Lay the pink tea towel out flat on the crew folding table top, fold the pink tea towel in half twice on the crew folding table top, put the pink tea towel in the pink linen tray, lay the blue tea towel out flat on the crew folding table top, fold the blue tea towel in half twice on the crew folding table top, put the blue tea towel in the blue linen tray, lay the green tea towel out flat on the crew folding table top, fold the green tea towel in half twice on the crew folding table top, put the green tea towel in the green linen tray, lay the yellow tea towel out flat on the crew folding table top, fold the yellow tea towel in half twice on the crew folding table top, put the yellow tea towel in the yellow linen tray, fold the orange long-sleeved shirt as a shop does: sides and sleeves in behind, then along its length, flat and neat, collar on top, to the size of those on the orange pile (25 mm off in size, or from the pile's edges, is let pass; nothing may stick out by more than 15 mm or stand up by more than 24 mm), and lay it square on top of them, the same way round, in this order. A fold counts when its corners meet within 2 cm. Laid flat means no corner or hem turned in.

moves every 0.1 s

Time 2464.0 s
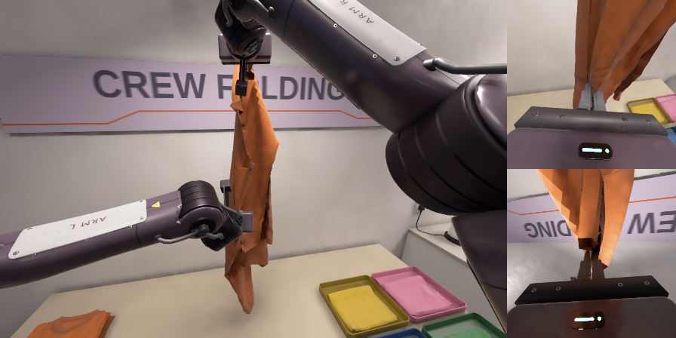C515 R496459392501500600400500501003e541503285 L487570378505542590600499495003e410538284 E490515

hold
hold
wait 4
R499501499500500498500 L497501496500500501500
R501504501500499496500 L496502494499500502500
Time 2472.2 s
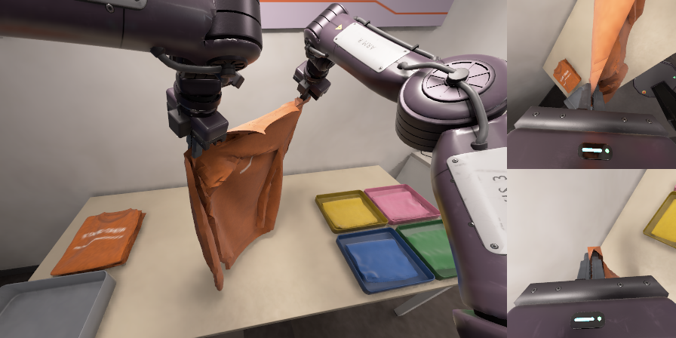C538 R546552427502574567565550443003e556518307 L467552336469591529568542440003e435486257 E492538

hold
hold
hold
hold
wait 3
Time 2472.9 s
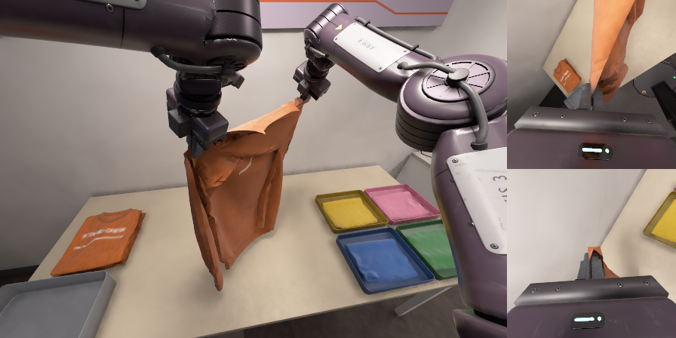C538 R546552427502574567565550443003e556518307 L467552336469591529568542440003e435486257 E492538

hold
hold
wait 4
R503500500502499498500 L494501495499500501500
R503500500501498496500 L494501494498501502500e522499498
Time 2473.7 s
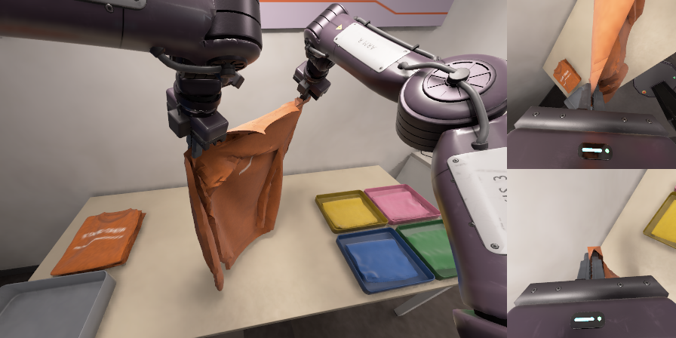C538 R546552427501574567567549444003e557518307 L467552336470591529568542440003e435486257 E492538

R504500500501495494500 L495500494497503503500e525497496
R503500500501492491500e502507504 L494500494497506503500e523498497
R505499500501491490500 L494501494497507503500e519499498
R504500501501490489500 L494502494496508504500
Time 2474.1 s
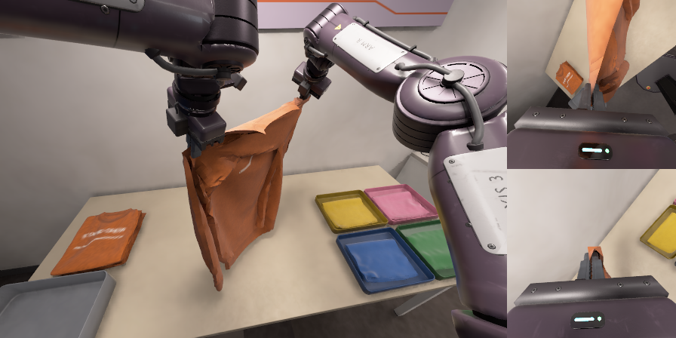C538 R545552427501575567577542452003e555518308 L467552336470591529561542433003e437484254 E492538

R505500501502490488500 L493501495496508504500
R505501501502490488500 L493501495496508504500
R506500501501490489500e502507504 L493501494496508504500
R506500501501489489500e501508505 L493502493496507504500
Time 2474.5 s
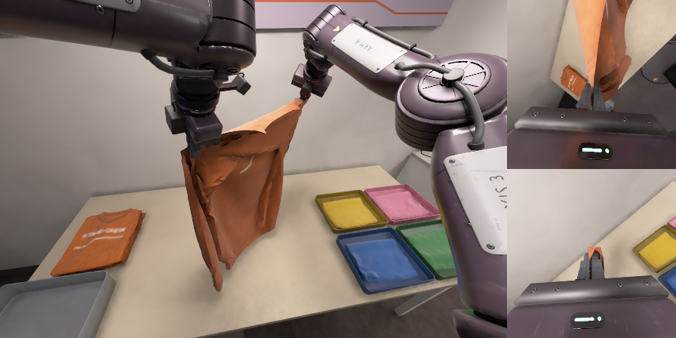C538 R546552427502574567590528466003e555518307 L467552336470591529549541423003e437484253 E492538

R506501501501489489500e503507504 L493502493496507505500
R506501501501490488500e502507503 L493502493495508505500
R507500502502490488500e502507503 L493501493495508504500
R507500502502490489500e503506503 L492502493496508504500e515502504
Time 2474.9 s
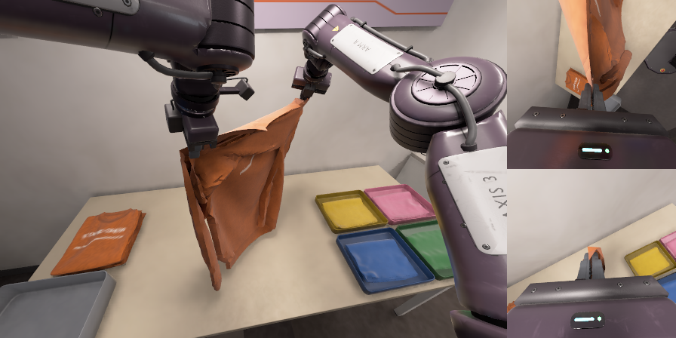C538 R546552427502575567597514482003e554518308 L467552335470591529537539416003e437483252 E492538

R507500502502489489500e503506503 L491502493496508505500e515501505
R507500502502489488500e502507504 L491502492495507505500
R508501502502490488500e502507503 L492501492495507504500
R508500502502491490500e503505503 L492501492495506504500
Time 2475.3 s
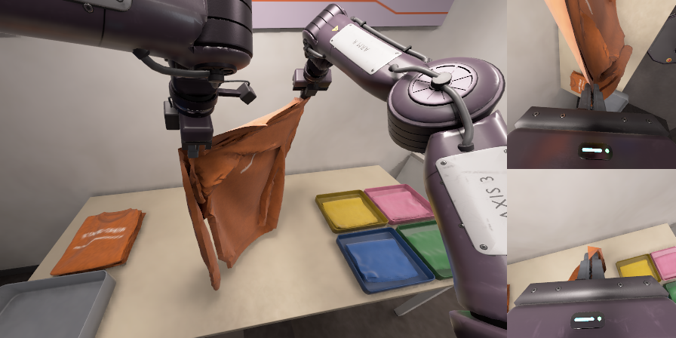C538 R546551427501575567600499499003e554518308 L466551335470591530524537410003e437483251 E492538

R508500502502494492500e504504503 L492502492496504504500
R508500502502497494500e505505503 L492502493497502503500
Re505506503
L491503493
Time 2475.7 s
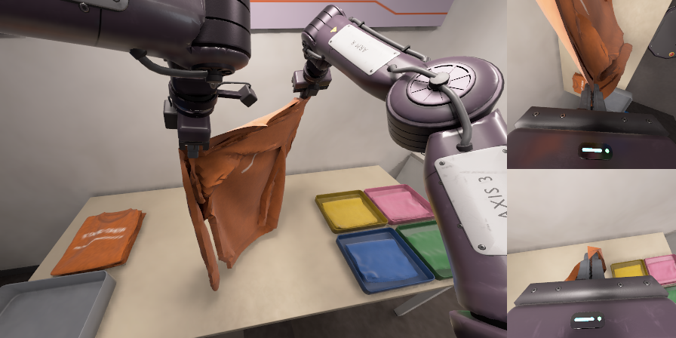C538 R546552427501575566600493506003e553518308 L466552335471591530519536409003e437483251 E492538

hold
hold
hold
hold
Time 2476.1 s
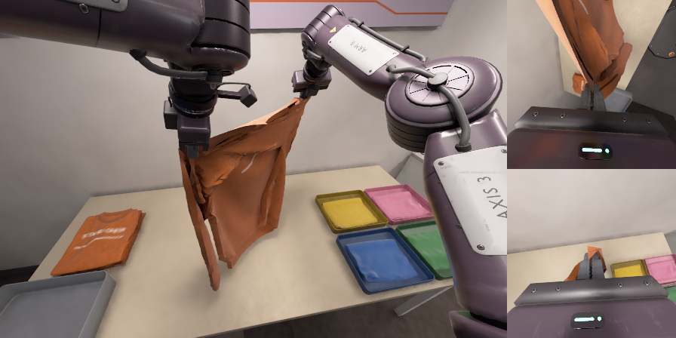C538 R546552427501575566600492506003e553518308 L466552335471591530519536409003e437483251 E492538

hold
hold
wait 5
R508500501
R506500500 L493502494
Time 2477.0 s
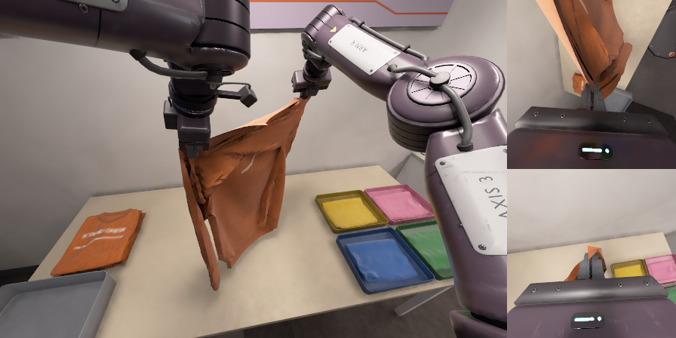C538 R545552427501575566600492506003e553518308 L466552335471591530519536409003e437483251 E492538

R504500498 L494502496
R503500497e514504501 L495502498498499503500
R503499497e512505502 L496502498
R504500498502500499500e510505501
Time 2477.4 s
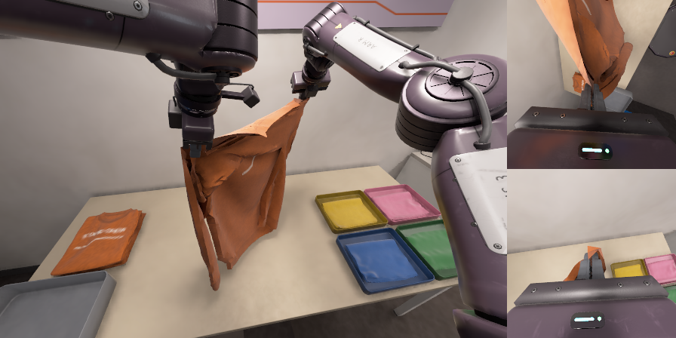C538 R544552425502574567599492506003e556518307 L467552336469591529518536408003e439484252 E492538

Re507504501
hold
L493501495
hold
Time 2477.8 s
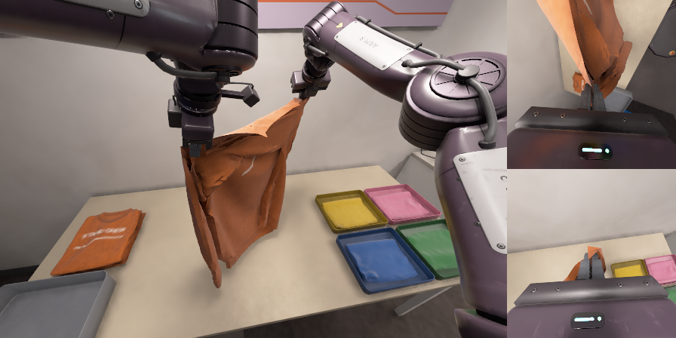C538 R544551425502574567599492507003e557517307 L467552336469591529518536408003e439484252 E492538

hold
hold
hold
hold
hold
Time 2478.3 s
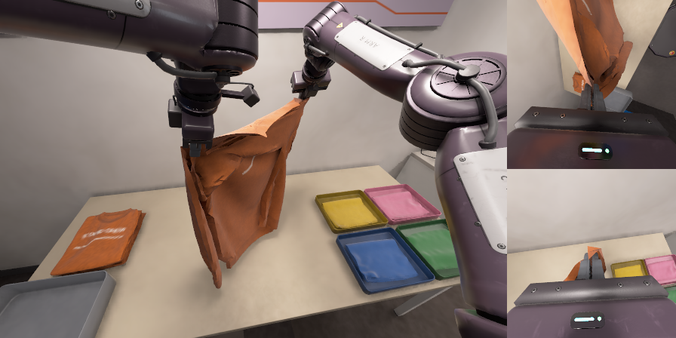C538 R544552425501574567599492507003e557517307 L467552336469591529518536408003e439484252 E492538

hold
hold
hold
hold
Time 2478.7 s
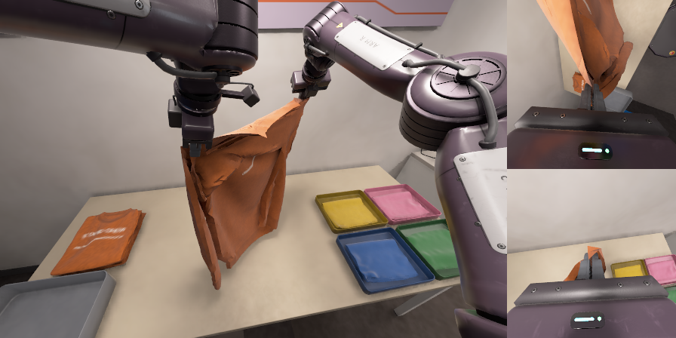C538 R544551425501574567599492507003e557517307 L467552336469591529518536408003e439484252 E492538

hold
hold
hold
hold
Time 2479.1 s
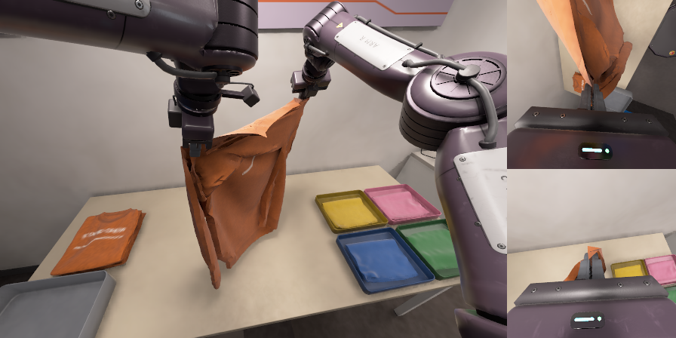C538 R544551425501574567599492507003e557517307 L467552336469591529518536408003e439484252 E492538

hold
hold
hold
hold
hold
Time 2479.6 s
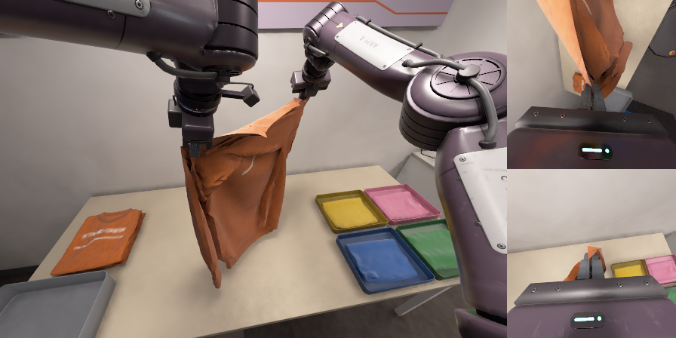C538 R544552425501574567599492507003e557517307 L467552336469591529518536408003e439484252 E492538

hold
hold
Re503509505
Re502513507
Re502514507
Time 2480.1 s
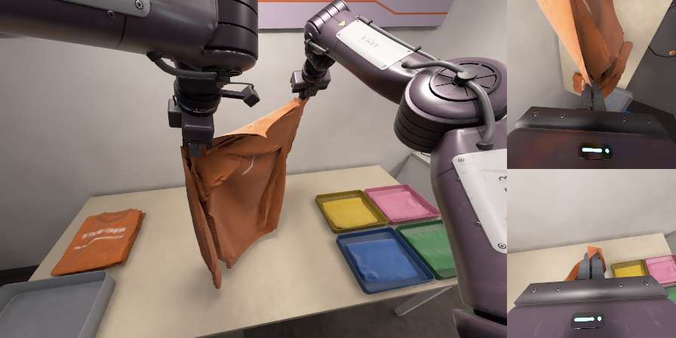C538 R544551425501574567599492507003e557519308 L467552336469591529518536408003e439484252 E492538

Re501513507
R505501499
Re502511505
hold
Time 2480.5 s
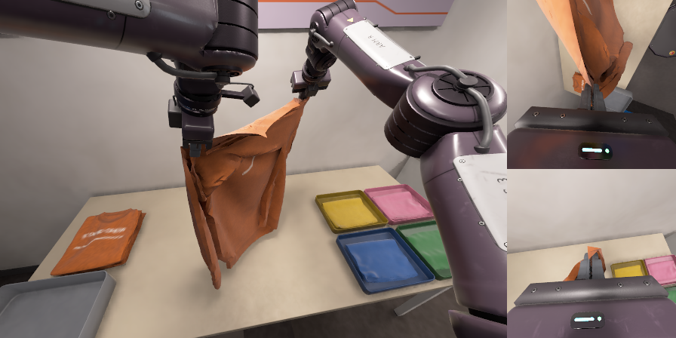C538 R544551425501574567599492507003e556522309 L467552336469591529518536408003e439484252 E492538

R505503499e501511505
Re503510505
Re505510504
Re507509504
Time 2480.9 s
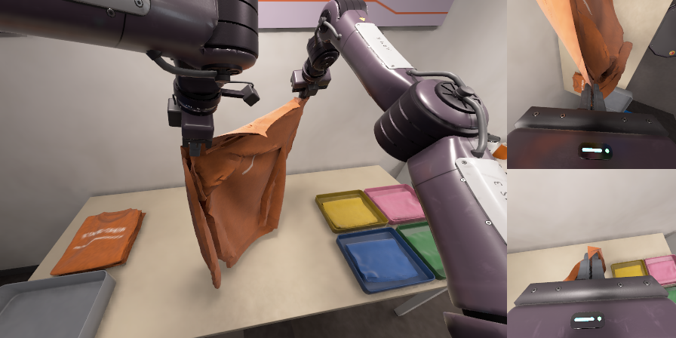C538 R544551425501574567599492507003e556525311 L467551336469591529518536408003e439484252 E492538

Re508509504
Re508509503
Re509509503
Re509510503
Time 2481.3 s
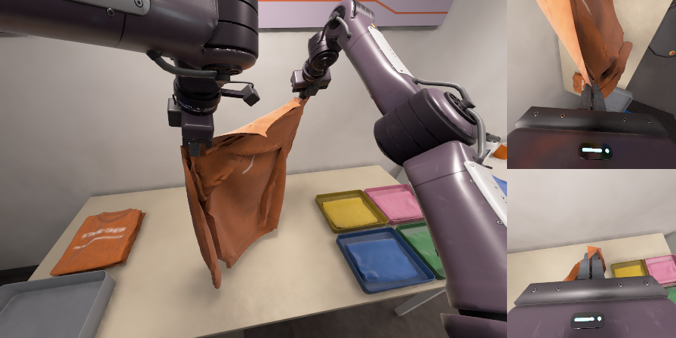C538 R544551425501574567599492507003e557528312 L467551336469591529518536408003e439484252 E492538

R504501500e510511503
Re510512503
Re510513503
R504501500e509515503
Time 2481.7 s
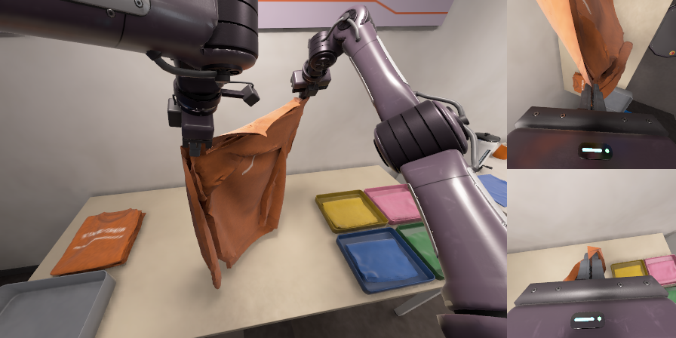C538 R544551425502574567599492507003e559533313 L467552336469591529518536408003e439484252 E492538

Re509516503
Re509516503
Re508516503
R505501499501502500500 L495502494499498501500
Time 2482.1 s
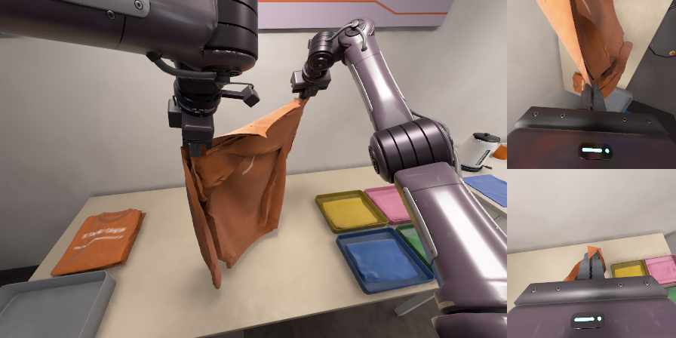C538 R544551425502574567599492507003e560540315 L467552336469591529518536408003e439484252 E492538

R507501499501504500500 L496502494499497500500
R510501498501507502500 L498502494499495499500
R512501497501511505500 L500502494499493498500
R514501496500514506500 L501503494499491497500
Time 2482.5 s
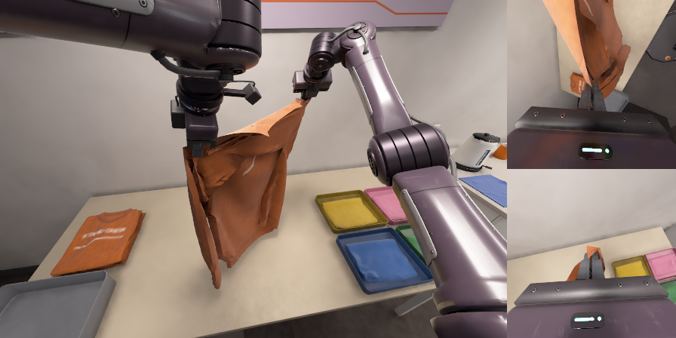C538 R546552425504574567600495499003e560541315 L468552336471591528523536410003e439484254 E492538

R516502496500515506500 L501504493499490497500
R516502495500515506500 L502503493499490496500
R516502494500515507500 L502503493499490496500
R516501494500516507500e508503499 L502503493499489496500
